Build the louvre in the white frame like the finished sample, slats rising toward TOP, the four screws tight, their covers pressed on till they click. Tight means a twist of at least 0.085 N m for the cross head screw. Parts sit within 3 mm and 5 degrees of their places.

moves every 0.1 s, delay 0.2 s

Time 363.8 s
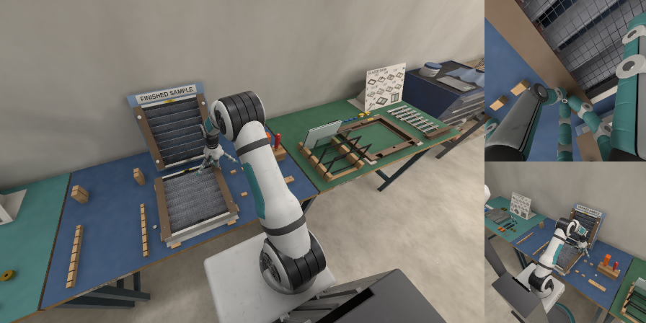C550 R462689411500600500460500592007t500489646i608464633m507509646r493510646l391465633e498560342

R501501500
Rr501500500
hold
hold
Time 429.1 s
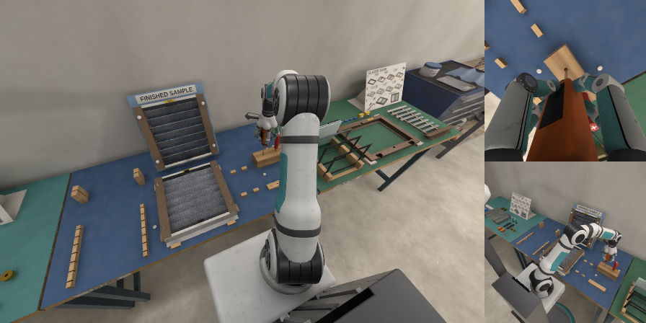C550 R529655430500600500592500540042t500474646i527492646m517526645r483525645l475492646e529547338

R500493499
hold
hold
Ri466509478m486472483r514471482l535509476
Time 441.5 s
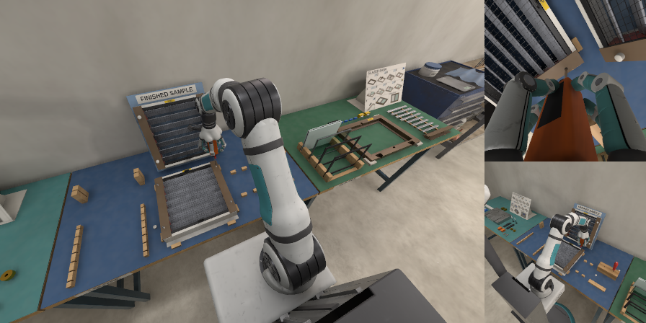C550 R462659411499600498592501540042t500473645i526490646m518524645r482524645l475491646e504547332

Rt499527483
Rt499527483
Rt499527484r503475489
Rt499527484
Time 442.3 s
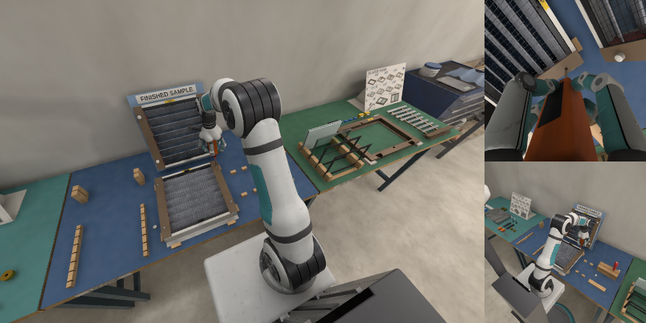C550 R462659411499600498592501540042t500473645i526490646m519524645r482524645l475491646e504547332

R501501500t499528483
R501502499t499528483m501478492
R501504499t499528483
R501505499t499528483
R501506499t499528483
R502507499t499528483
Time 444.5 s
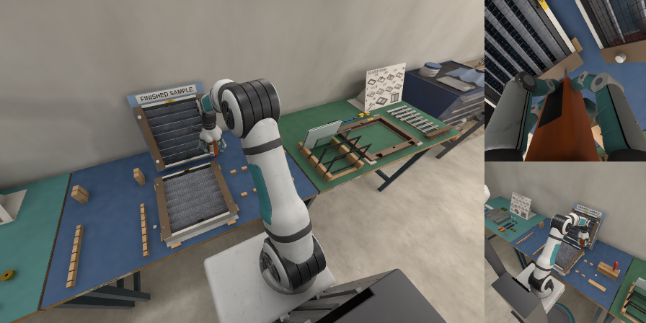C550 R462660412499600498592501540043t500473645i527489646m519524645r483524645l476491646e503548333

Rt499528483m495482493r499473490l537500476
Rt500525487i465515477m476477481r517474482l532510479
hold
hold
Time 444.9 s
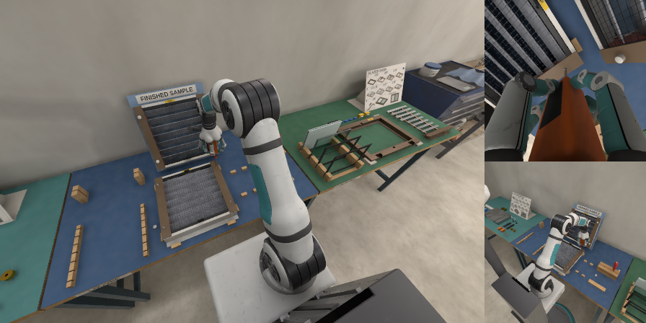C550 R462660411499600499591502540043t500473645i528487646m523522646r484524645l477493645e503548333

Rm477476481r515471482l532504480
Rm476476481r513471482l531504480
hold
hold
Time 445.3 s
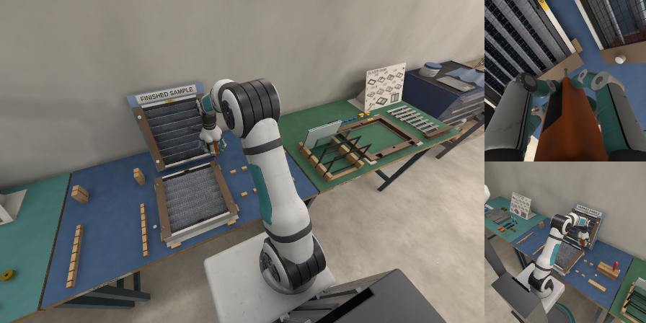C550 R462660412499600499591502540042t500474645i528487646m523522645r488527644l478498644e504548333

hold
hold
hold
hold
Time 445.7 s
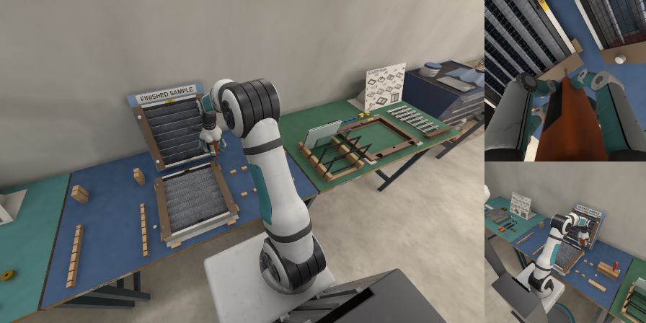C550 R462660411498600499591502540042t500474645i528487646m522522645r489527644l478498644e504548333

Rt500523487m479475481l530504480
hold
hold
hold
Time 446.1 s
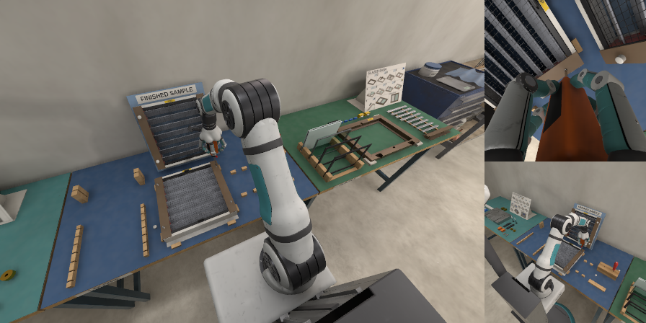C550 R462660411498600499591502541042t500475645i528487646m522522645r490528644l479499644e504548333

hold
hold
Ri464517477m476478481l529501481
hold
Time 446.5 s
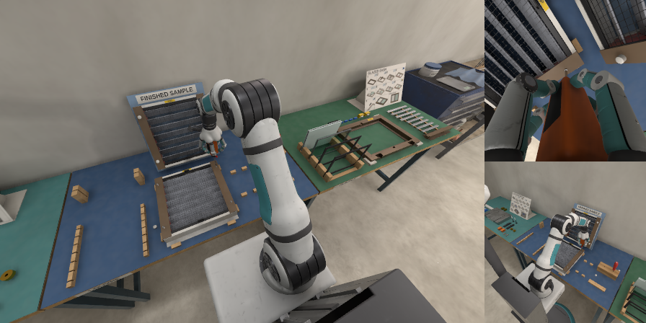C550 R462660411498600499591502541042t500475645i528485646m523521645r491528643l479500643e504548333

hold
hold
hold
Ri464515477m479476482l529503481
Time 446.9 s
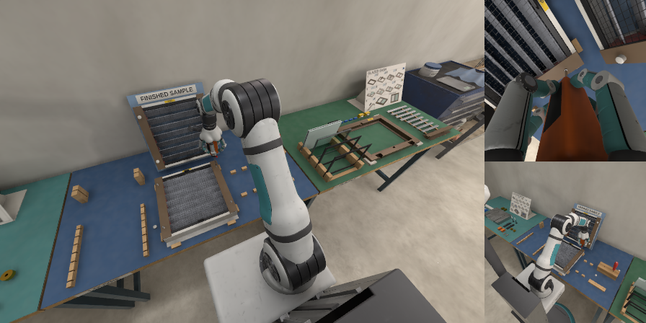C550 R462660411498600499591502541041t500475645i528486646m522521645r491528644l479500643e504548333

hold
hold
hold
hold
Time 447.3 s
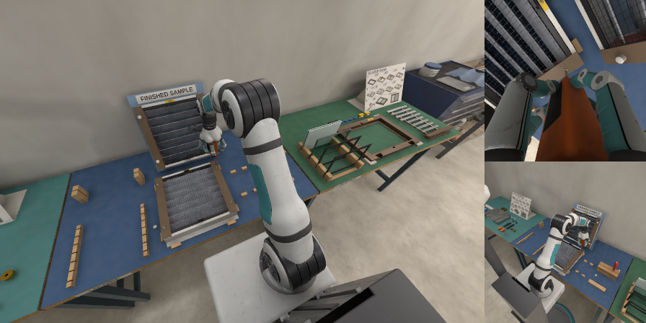C550 R462660411498600499591502540041t500474645i528486646m522522645r491528644l479500643e504548333

hold
hold
hold
Ri464518477m477478482l529500481
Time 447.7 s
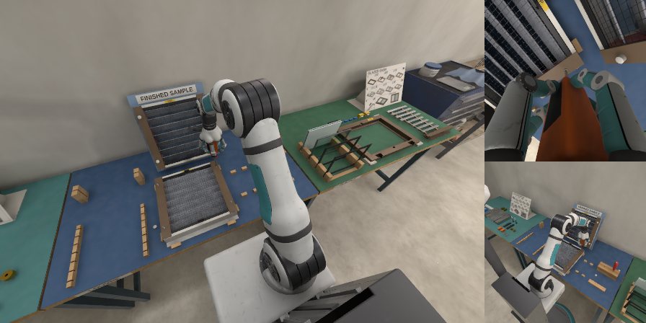C550 R462660411498600499592502540041t500475645i528486646m521522645r491528644l479500643e504548333

hold
hold
hold
hold
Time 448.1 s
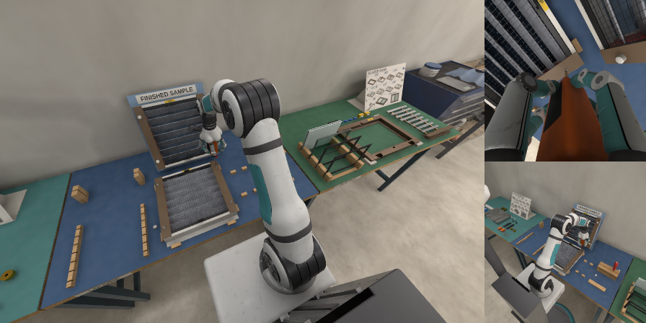C550 R462660411498600499592502540041t500475645i529486646m521522645r491528644l479500643e504548333

hold
hold
hold
hold
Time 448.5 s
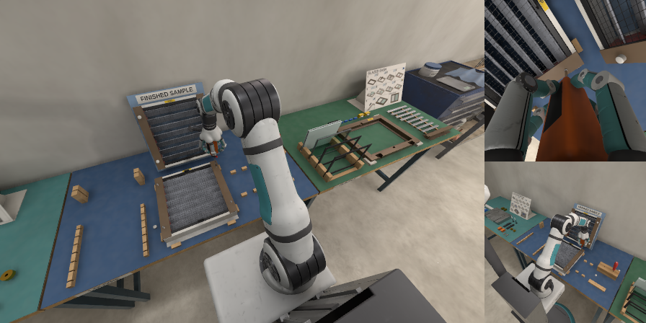C550 R462660411498600499592502540041t500475645i529486647m520522645r490528644l479500643e504548333

hold
hold
hold
hold
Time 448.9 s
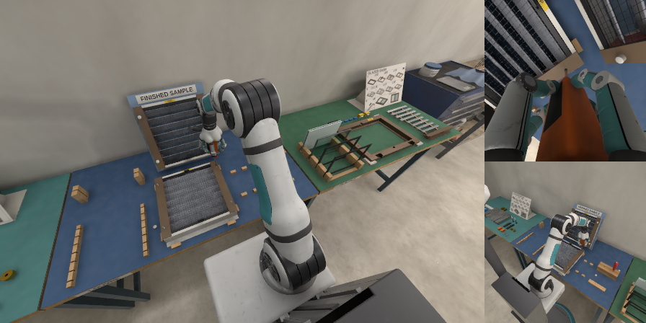C550 R462660411498600499592502540041t500475645i529486647m520522645r490528644l479500643e504548333

hold
hold
hold
hold
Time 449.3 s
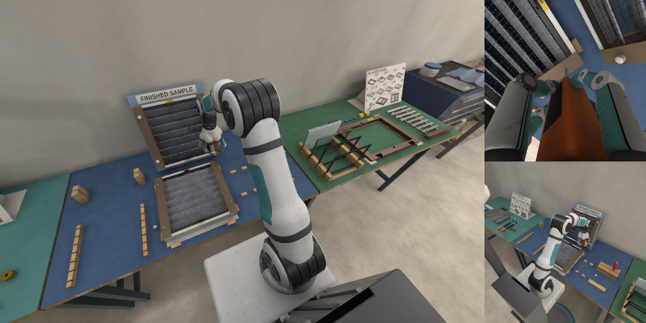C550 R462660411498600499592502540040t500475645i529486647m520522645r490528644l479500643e504548333

hold
hold
Ri463515476m481476482l529502481
hold
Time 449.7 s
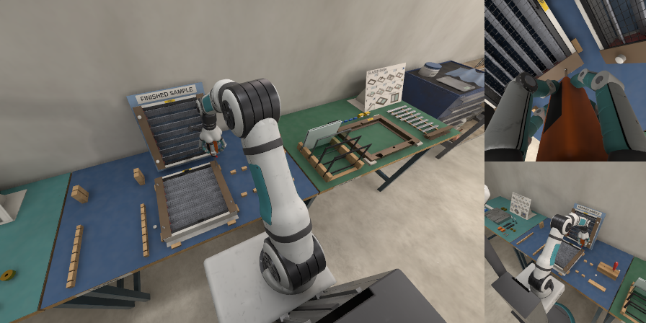C550 R462660411498600499592502540040t500475645i529486647m519522645r490528644l479500643e504548333

hold
Ri464517476m479477482l529500481
hold
hold
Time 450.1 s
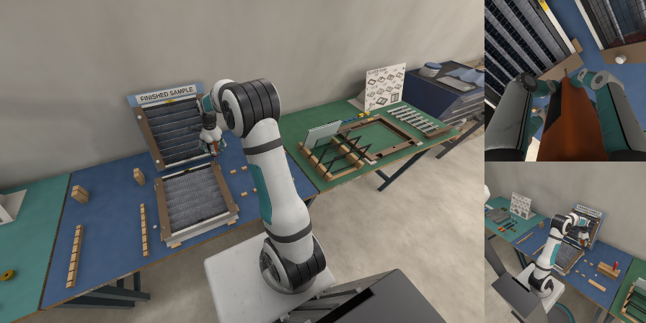C550 R462660411498600499591502540040t500474645i529486647m520522645r491528643l480501643e504548333

hold
hold
hold
hold
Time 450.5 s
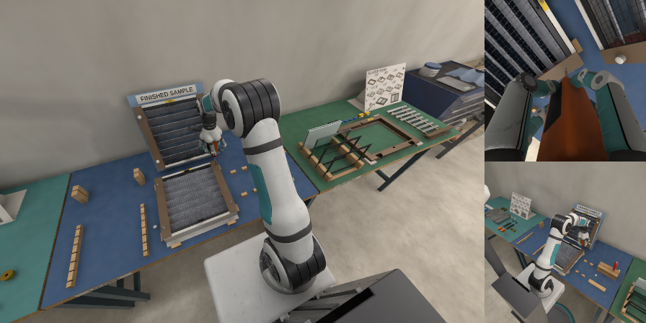C550 R462660411498600499591502540040t500474645i529486647m520522644r491528643l480501643e504548333

hold
hold
hold
hold
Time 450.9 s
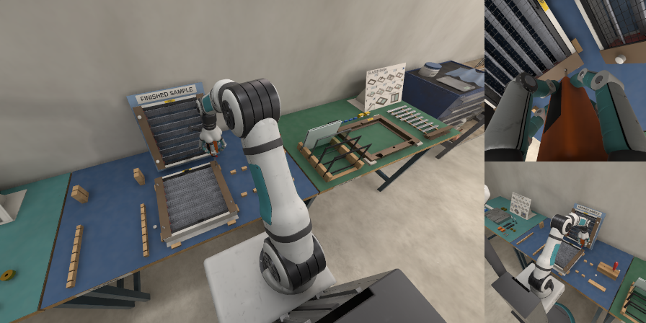C550 R462660411498600499591502540040t500474645i529486647m520522644r491528643l480501643e504548333

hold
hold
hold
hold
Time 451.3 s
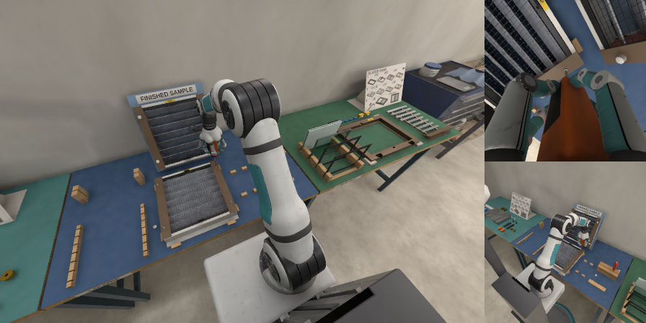C550 R462660411498600499591502541040t500474645i529486647m520522644r491528643l480501643e504548333

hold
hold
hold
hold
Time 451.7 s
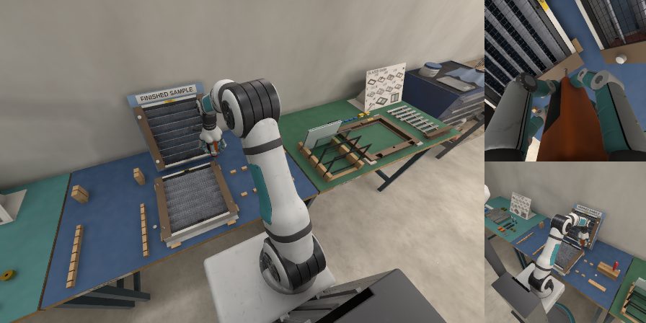C550 R462660411498600499591502541040t500474645i529485647m520522644r492528643l480502643e504548333

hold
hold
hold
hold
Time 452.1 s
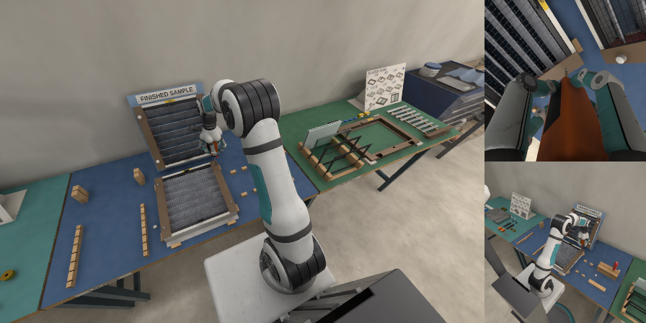C550 R462660411498600499591502541040t500474645i528485647m520522644r492528643l480502643e504548333

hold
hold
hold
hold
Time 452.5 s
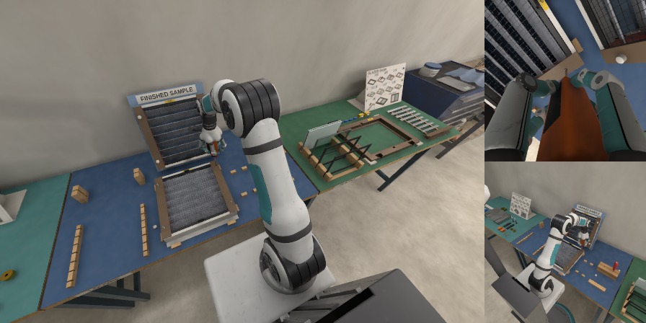C550 R462660411498600499591502540040t500474645i528485647m520522644r492528643l480502643e504548333

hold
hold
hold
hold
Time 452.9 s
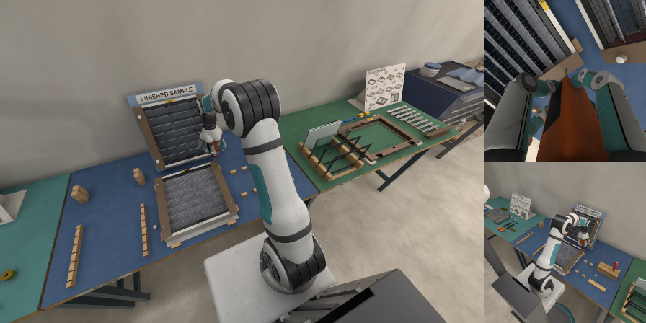C550 R462660411498600499591502540040t500474645i529485647m519522644r491528643l480502643e504548333

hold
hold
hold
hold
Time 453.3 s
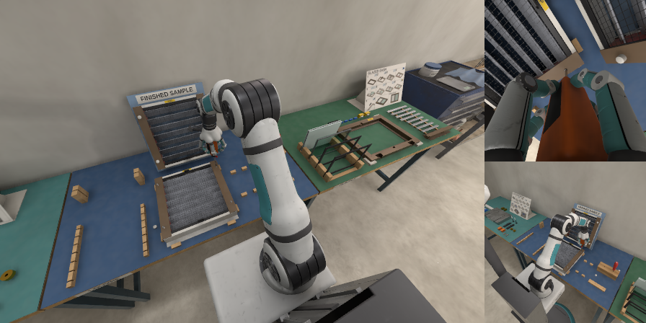C550 R462660411498600499592502540040t500474645i529486647m519522644r491528643l480502643e504548333

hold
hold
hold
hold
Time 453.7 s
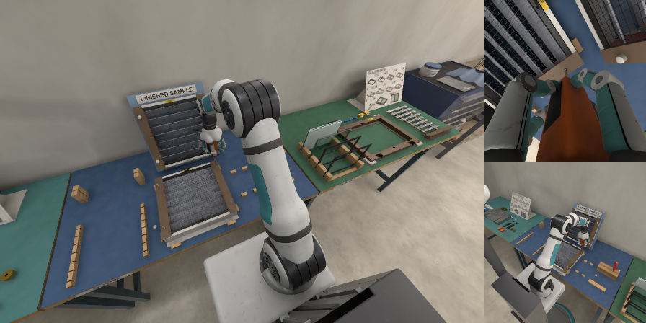C550 R462660411498600499592502540040t500474645i529486647m519522644r491528643l480502643e504548333

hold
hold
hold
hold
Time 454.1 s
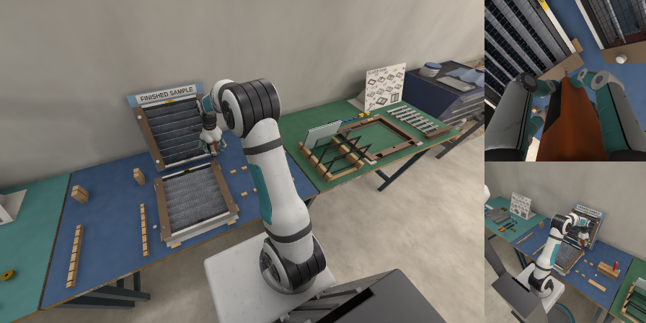C550 R462660411498600499592502540040t500474645i529486647m519522644r491527643l480502643e504548333

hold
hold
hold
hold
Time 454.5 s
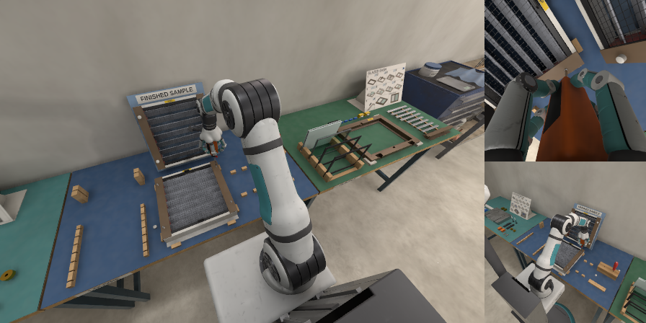C550 R462660411498600499592502540040t500474645i529486647m519522644r491527643l480502643e504548333

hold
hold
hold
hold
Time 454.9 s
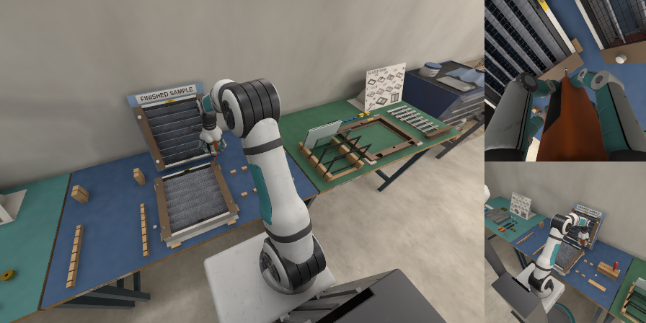C550 R462661411498600499592502540040t500474645i529486647m519522644r491527643l480502643e504548333

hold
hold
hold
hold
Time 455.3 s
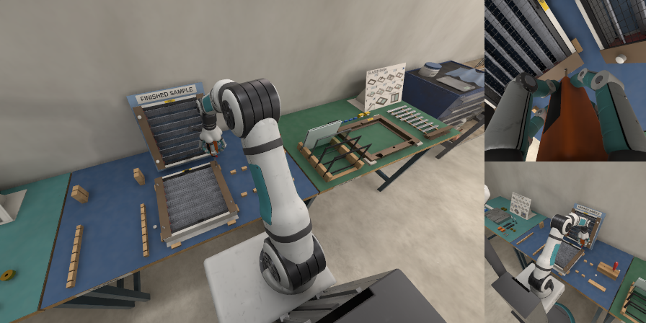C550 R462660411498600499592502540040t500474645i529486647m519522644r491527643l480502643e504548333

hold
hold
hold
R501484499
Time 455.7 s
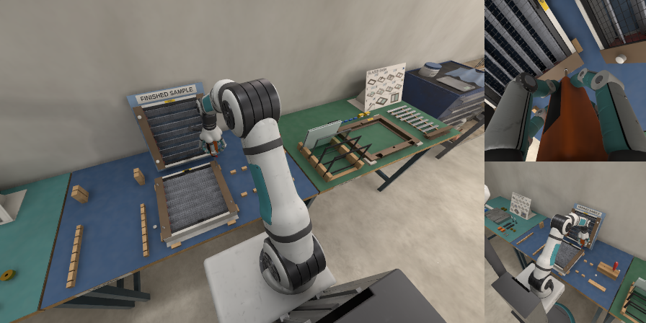C550 R462660411498600499592502540040t500474645i529486647m519522644r491527643l480502643e504548333

R501469499
R501472500
hold
R501497500
